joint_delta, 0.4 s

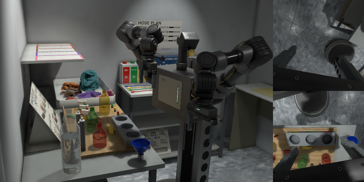R joints 141 -1 -81 102 -82 51 -158, 316 31 323, 0 0 -100, 0 100 0, 110. L joints -5 135 7 113 -68 41 126, 374 500 235, 0 0 -100, 0 -100 0, 110. Torso joints 614. Base. Camera 1110 1188 695, -51 -81 -29, -85 53 2

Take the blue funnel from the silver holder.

R498501500503501498502500 L500500500500501499501500 T543
